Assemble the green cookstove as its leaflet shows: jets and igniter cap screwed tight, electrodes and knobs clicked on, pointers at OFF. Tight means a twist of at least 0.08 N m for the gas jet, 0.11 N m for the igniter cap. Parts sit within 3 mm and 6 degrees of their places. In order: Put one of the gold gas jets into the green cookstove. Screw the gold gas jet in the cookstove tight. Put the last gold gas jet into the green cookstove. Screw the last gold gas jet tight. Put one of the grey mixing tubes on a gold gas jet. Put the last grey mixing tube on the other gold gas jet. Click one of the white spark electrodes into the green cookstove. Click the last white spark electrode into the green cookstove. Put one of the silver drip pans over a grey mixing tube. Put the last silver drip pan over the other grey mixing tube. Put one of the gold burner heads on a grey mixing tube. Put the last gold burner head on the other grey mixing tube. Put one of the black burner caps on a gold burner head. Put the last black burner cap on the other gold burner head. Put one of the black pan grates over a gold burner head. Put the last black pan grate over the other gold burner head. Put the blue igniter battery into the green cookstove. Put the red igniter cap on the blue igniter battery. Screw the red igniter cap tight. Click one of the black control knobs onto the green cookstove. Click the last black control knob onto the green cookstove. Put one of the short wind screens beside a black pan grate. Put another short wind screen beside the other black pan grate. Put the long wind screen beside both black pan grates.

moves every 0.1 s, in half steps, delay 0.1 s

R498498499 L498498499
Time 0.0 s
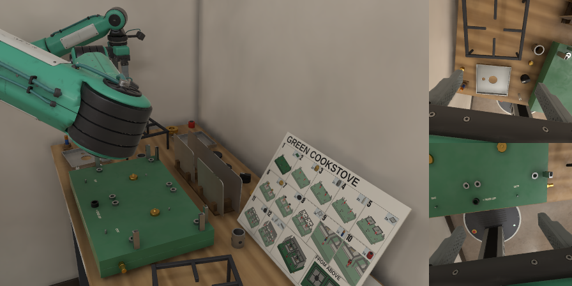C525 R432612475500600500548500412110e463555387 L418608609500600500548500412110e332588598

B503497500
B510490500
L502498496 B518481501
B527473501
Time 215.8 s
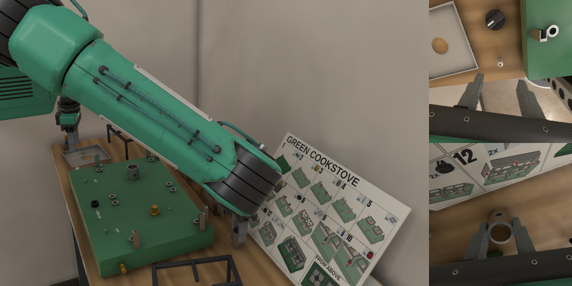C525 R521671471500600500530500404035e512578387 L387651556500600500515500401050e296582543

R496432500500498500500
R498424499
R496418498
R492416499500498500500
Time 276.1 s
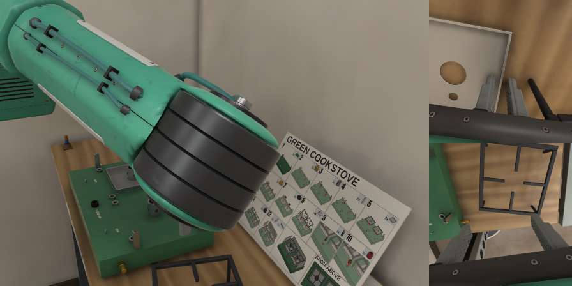C525 R483620415500600500548500412090e498540327 L468678624500600500411500455018e394591577

L498498499
hold
hold
L498498499500500500482
hold
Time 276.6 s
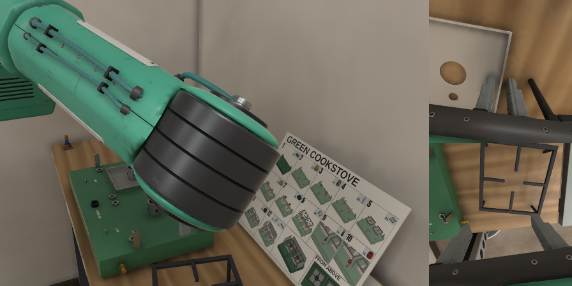C525 R483620415500600500548500412090e498540327 L468678624500600500411500455018e394591577

hold
hold
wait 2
L498478499
L498458499
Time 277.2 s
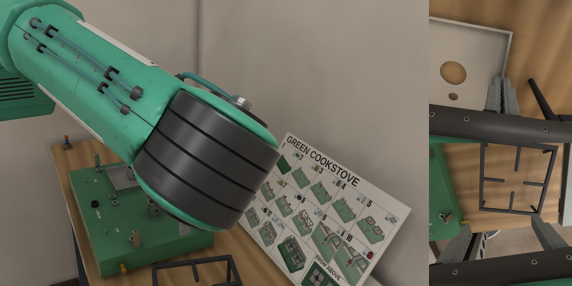C525 R483620415500600500548500412090e498540327 L468678624500600500411500455002e394591577

L498440499
L496428500499502497500
L498420499
L500418500500502500500
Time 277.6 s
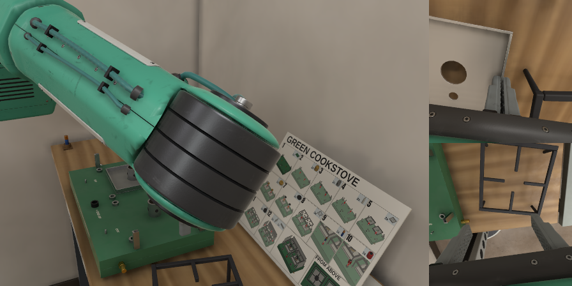C525 R483620415500600500548500412090e498540327 L468667624500600500410500456002e388589580

L502414501
L503416499498502499500
L501416492498502499500
L498418484500504500500
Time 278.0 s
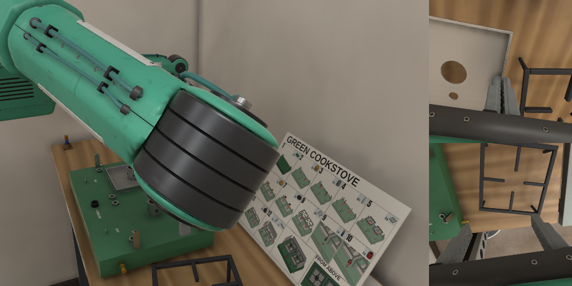C525 R483620415500600500548500412090e498540327 L468649624500600500410500457002e384585585

L493436466500514500500
L488458447498522499500
L484480430498528499500
L481494422500530500500
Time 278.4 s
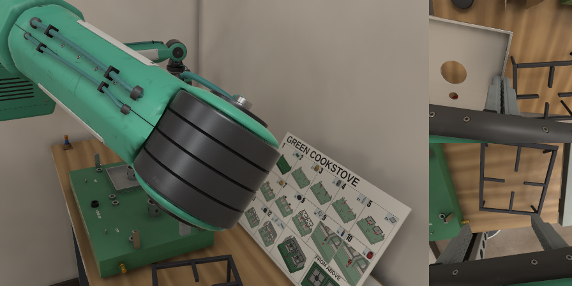C525 R483620415500600500548500412090e498540327 L467635617500600500406500466002e378583587

L481500418500530500500
L483500417500528500500
L484498415498528499500e481516488
L487500414498528499500
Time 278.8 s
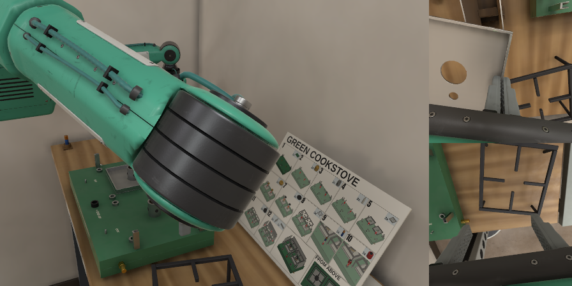C525 R483619415500600500548500412090e498540327 L463634599500600500401500488002e371584586

L485500413500530500500
L481498416500530500500
L481496418498530499500
L483498417498530499500
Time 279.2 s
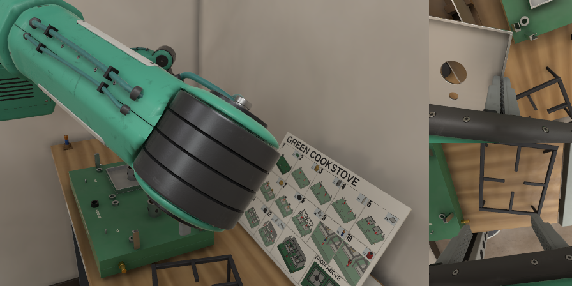C525 R483620415500600500548500412090e498540327 L460634581500600500401500511002e367587584

L486498416500530500500
L490498415500528500500
L495502415498528499500
L497504414498530499500
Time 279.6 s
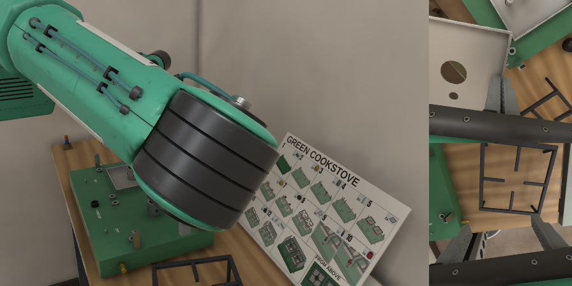C525 R483620415500600500548500412090e498540327 L458634562500600500406500533002e367589582

L497504416498530499500
L497504416500530500500e525524478
L494502417500530500500e526524474
L494500417498530499500
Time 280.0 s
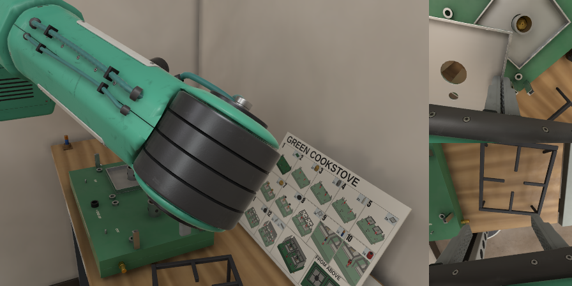C525 R483620415500600500548500412090e498540327 L457636544500600500416500554002e372593578

L496498418498530499500
L497498416498530499500
L497500414498530499500
L497500416500530500500
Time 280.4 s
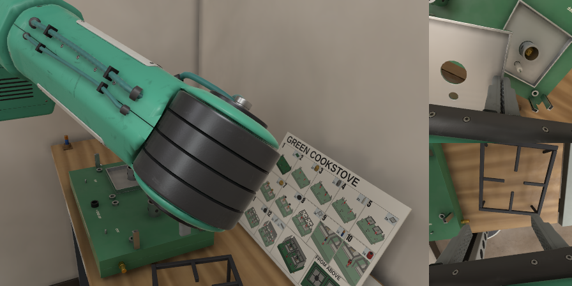C525 R483620415500600500548500412090e498540327 L457636525500600500431500572002e379598573

L494502417500530500500
L492506421498530499500e532522466
L491520433498524499500
L493536451498518499500
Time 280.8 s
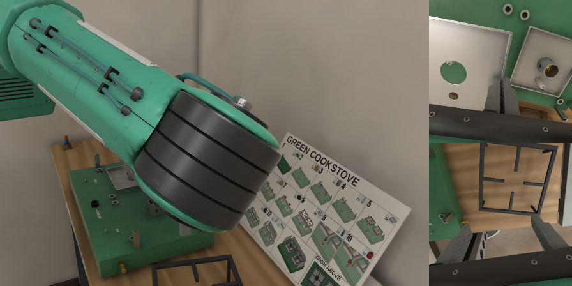C525 R483620415500600500548500412090e498540327 L456637507499600500449500586002e387602566

L496546474498510499500
L499550493
L500542500
L500528500
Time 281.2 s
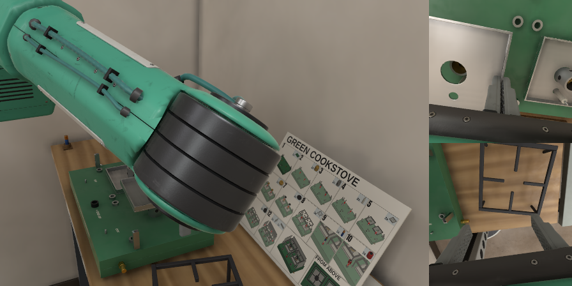C525 R483620415500600500548500412090e498540327 L456647500499600500457500590002e388605562

L498514499
L498504499
hold
hold
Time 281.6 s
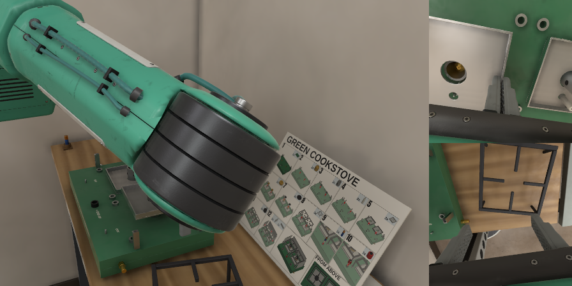C525 R483620415500600500548500412090e498540327 L456651500499600500457500590002e387605562

hold
hold
hold
L497496503
hold
L497498501
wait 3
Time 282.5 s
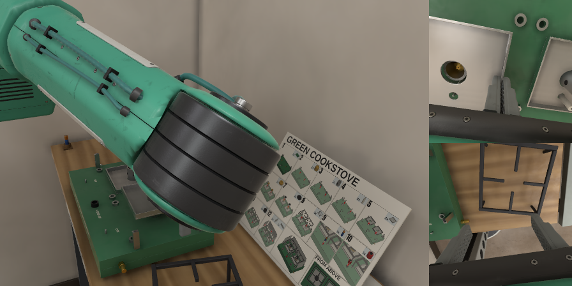C525 R483620415500600500548500412090e498540327 L456651500499600500457500590002e387605562

L496502500
L496504500
L497504501
L497504501
L496504498
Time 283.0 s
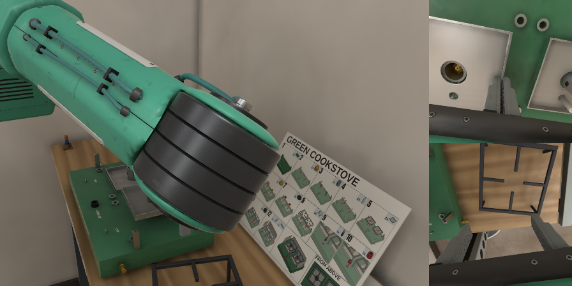C525 R483620415500600500548500412090e498540327 L456652500499600500457500590002e387605562

L498506499
L497508501
L497508503
L497510503
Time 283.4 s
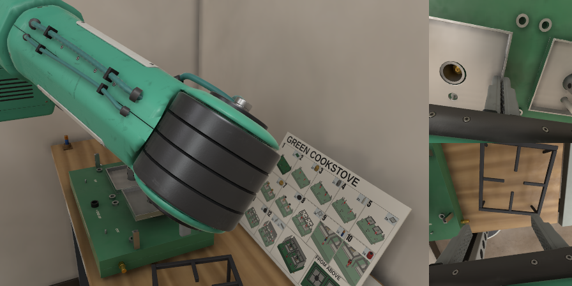C525 R483620415500600500548500412090e498540327 L456654500500600499457501590003e386605562

L497512503
L497512501
L497512501
L497494501500500500500
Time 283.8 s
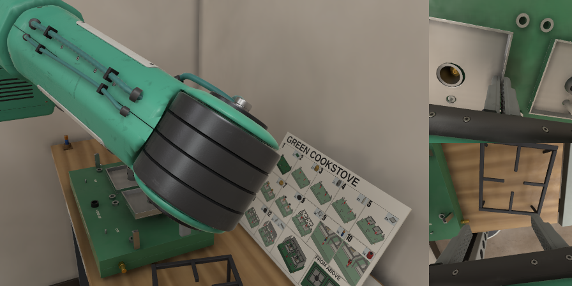C525 R483620415500600500548500412090e498540327 L456656500500600499457501590004e386606561

hold
hold
hold
hold
hold
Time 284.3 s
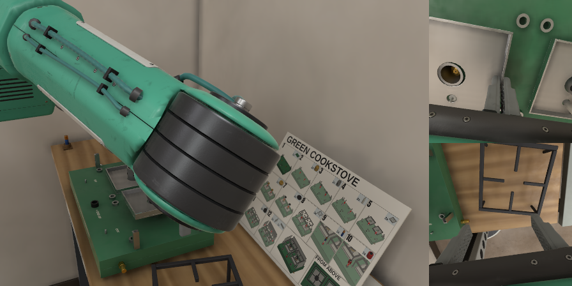C525 R483620415500600500548500412090e498540327 L456655500500600498457502590003e386605562

L499498502504500502500
L499494502
hold
L497498501
hold
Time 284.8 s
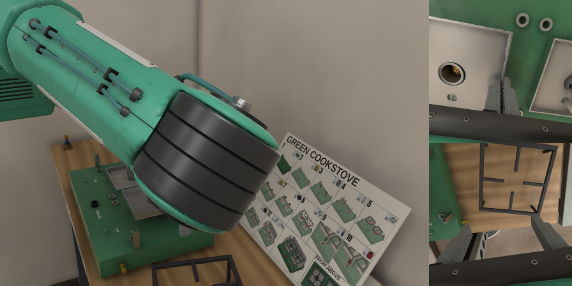C525 R483620415500600500548500412090e498540327 L456654500500600499457501590003e386605562

hold
hold
L497496501
L497492501
L497492501
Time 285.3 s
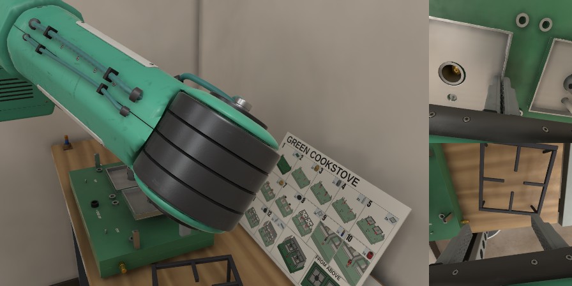C525 R483620415500600500548500412090e498540327 L456654500500600499457501590003e387605562

L498492499
hold
hold
hold
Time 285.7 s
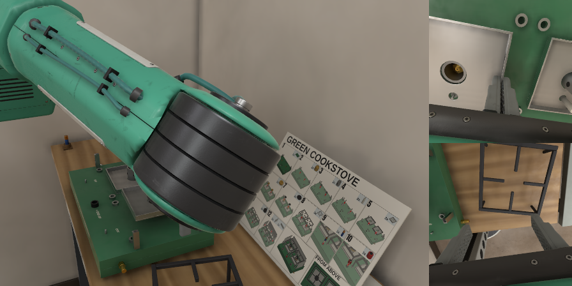C525 R483620415500600500548500412090e498540327 L456653500499600500457500590002e387605562

L497498501
L497500501
hold
L497500501
L498502499
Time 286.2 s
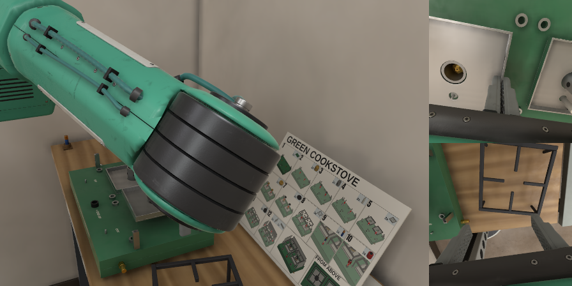C525 R483620415500600500548500412090e498540327 L456653500499600500457500590002e387605562

L496502498
hold
L497502501
hold
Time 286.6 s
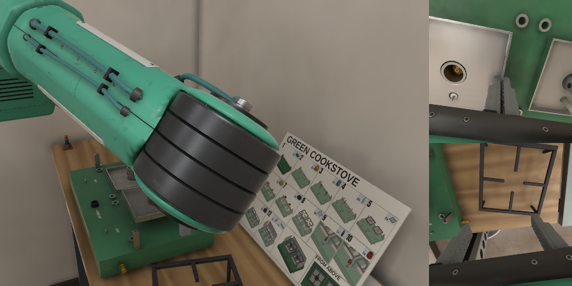C525 R483620415500600500548500412090e498540327 L456654500499600500457500590002e387605561

L497502501
L497502501
L497502501
L498502499
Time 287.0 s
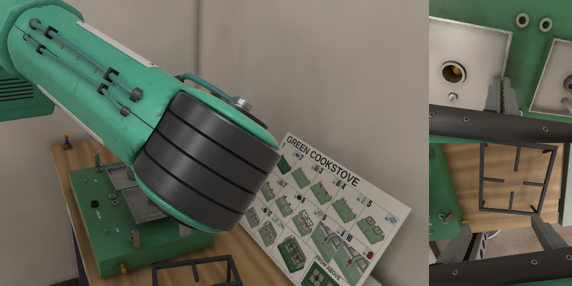C525 R483620415500600500548500412090e498540327 L456655500499600500457500590002e387605561

L498504499
L497506501
L497508501
L497508501
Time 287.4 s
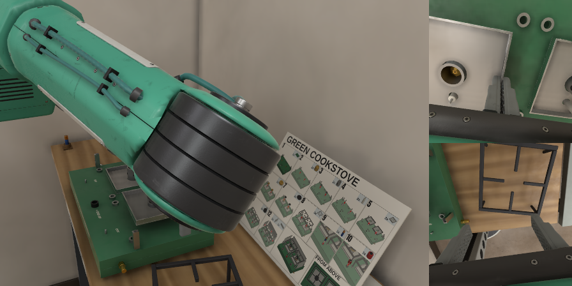C525 R483620415500600500548500412090e498540327 L456656500499600500457500590002e387606561

L498508499
L498510499
L496510500
L496508500
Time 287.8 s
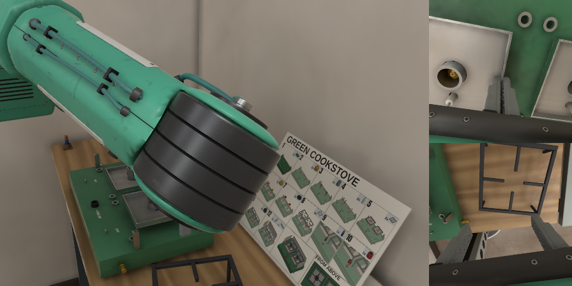C525 R483620415500600500548500412090e498540327 L456658500499600500457500590002e386606561

L497508501
L498508499
L498508499
L497510501
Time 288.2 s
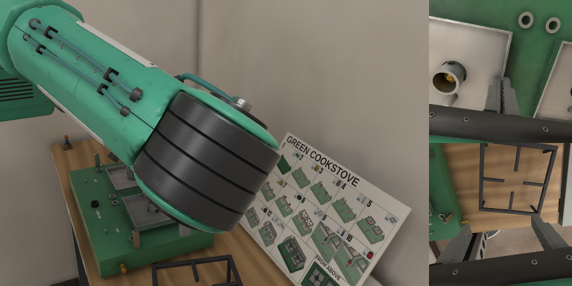C525 R483620415500600500548500412090e498540327 L456661499499600500457500590002e386606561

L497510501
L497508501
L497508501
L497506503
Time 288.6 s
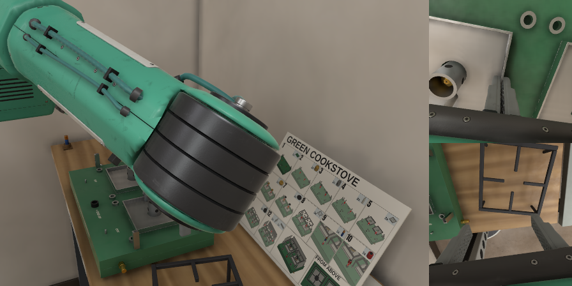C525 R483620415500600500548500412090e498540327 L456663499499600500457500590002e385606560

L497498501
L497498501500500500500
hold
hold
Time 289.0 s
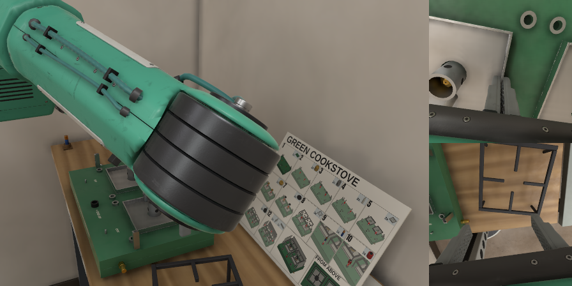C525 R483620415500600500548500412090e498540327 L456663500500600500457500590002e385606560

hold
hold
L497498501500500500516
hold
hold
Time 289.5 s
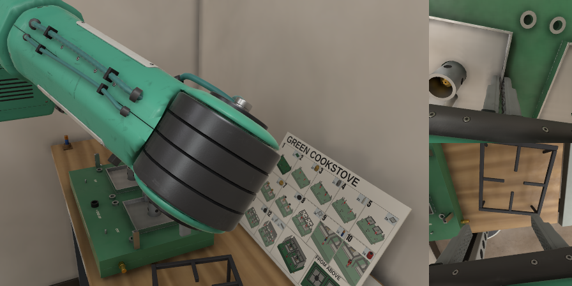C525 R483620415500600500548500412090e498540327 L456663500500600500457500590016e385606560

hold
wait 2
R499496502500500500460 L498480499
R501494503500502500460 L498458499500498500500
R504492502500502500460 L499440502501496498500
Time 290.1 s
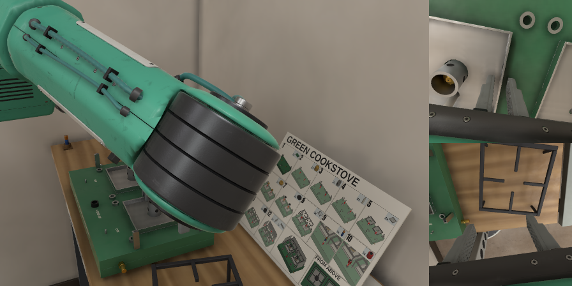C525 R484619415500600500548500412065e498540327 L456660499500600500457500590018e386606561

R504490502500502500476 L499432506501494498540
R506488502500504500500 L499430517500490500540
R506488502 L499434528500484500540
R505490504501504498500 L499452539500476500533
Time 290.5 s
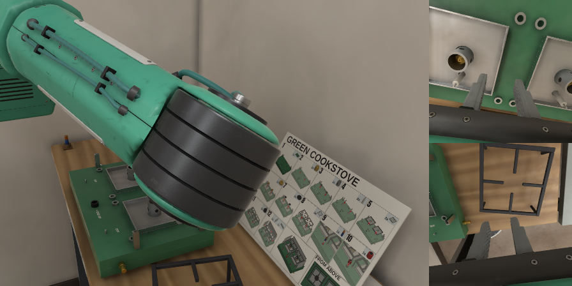C525 R485617415500600500546500411030e498539327 L456646502501600500451500587052e388604563

R505490504500504500500 L500472546500470500500e483496510
R505490504498504499500 L500486552499468502500
R505490504 L502490557500466500500
R505488504500504500500 L504490558500466500500
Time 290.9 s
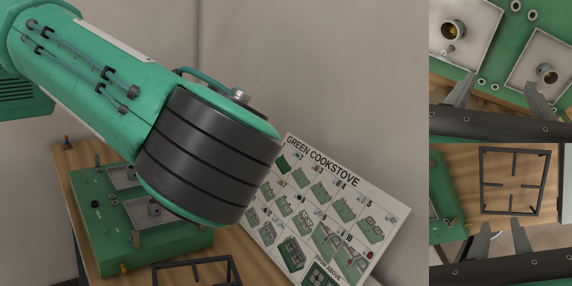C525 R487616416500600500543500410030e498538327 L457640512500600500432500574074e384602567

R506488502 L504490558500466500500
R507490503500504500500 L503488560502466501500
R507490503 L502486562502466501500
R506488502500504500500 L502488562500468500500
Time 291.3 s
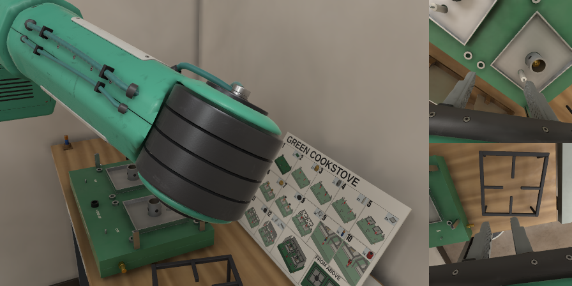C525 R489613417500600500540500409030e499538327 L458638525500600500415500553074e379600570

R506488502 L501490559500468500500
R505488504500502500500 L500490556501468498500e482496506
R505488504500504500500 L502492557501466498500
R506490502 L501492559500466500500
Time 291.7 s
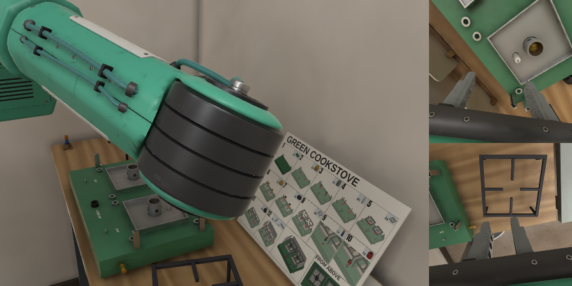C525 R491611418500600500538500408030e499537327 L459636538500600500405500531074e375598573

R506490502500504500500 L502490562502466501500
R506490502 L502490562502468501500
R506490502501504498500 L503488560500468500500
R506488502 L503488560500466500500
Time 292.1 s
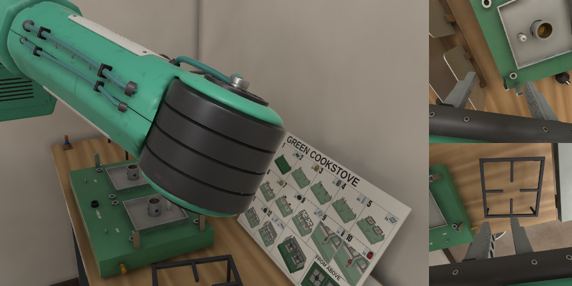C525 R492609418500600500536500407030e499536327 L460634552500600500400500505074e372597575

R506488502500502500500 L502490562500466500500
R506490502500504500500 L503490560501468498500
R506490502500504500500 L504490558501468498500
R506488502500504500500 L502490557500468500500
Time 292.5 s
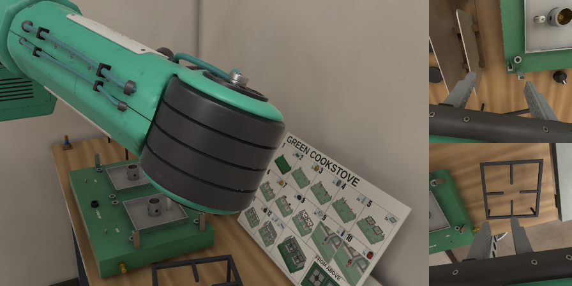C525 R494607419500600500533500406030e499536327 L461632565500600500402500480074e370595577

R506488501500504500500 L501490559502466501500e504500500
R506490502 L499488558502466501500e504492506
R506490502500502500500 L498488556500466500500e501476524
R506490502500504500500 L498486556501468498500e500474526
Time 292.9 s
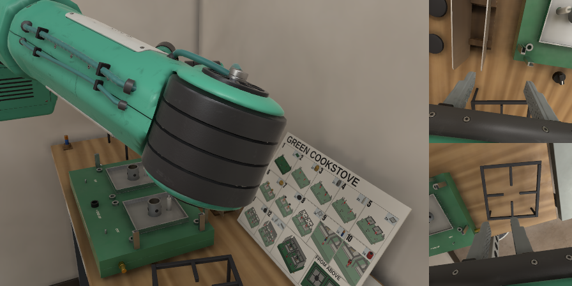C525 R496605419500600500531500405030e499535327 L462630578500600500411500455074e370594578

R506488502500504500500 L496488555500468500500
R506488502500504500500 L496486555500466500500
R506490501 L496484555500466500500
R506490501500504500500 L494486554500466500500
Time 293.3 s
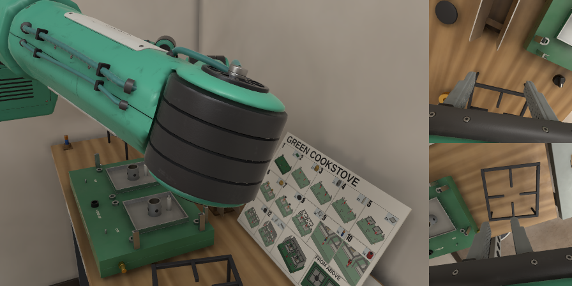C525 R498603420500600500528500404030e500535327 L461627591500600500425500434074e370590582

R506488501 L495488552502468501500
R507488503500504500500 L495486552503468499500
R507490503 L496486550501468498500
R506490502500504500500 L497486553500466500500
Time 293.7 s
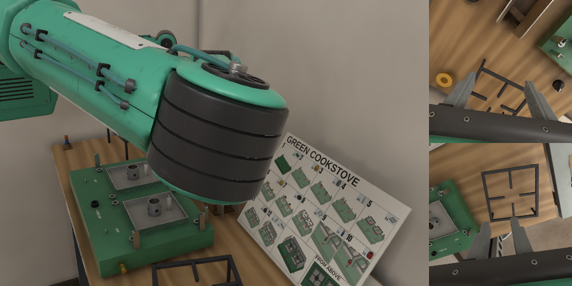C525 R500601420500600500526500403030e500534328 L461624602500600500444500417074e371588583

R504490500 L497486553500466500500
R504490500499504497500 L495486552500466500500
R506490501 L496486550502468501500
R506488502500502500500 L496484550502468501500
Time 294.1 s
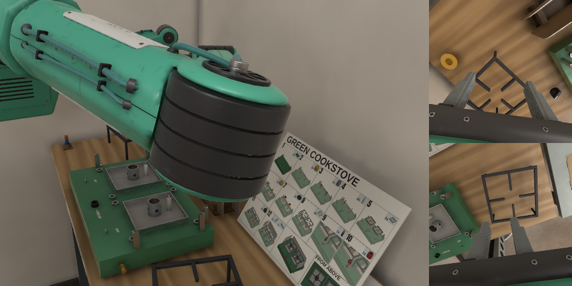C525 R501599421500600500523500403030e500534328 L460622614500600499468499405074e374586585

R506488502500504500500 L496484550500466500500
R506490501500504500500 L495484552501466498500
R506490501500504500500 L495484552503466499500
R506490501 L494484550502468501500
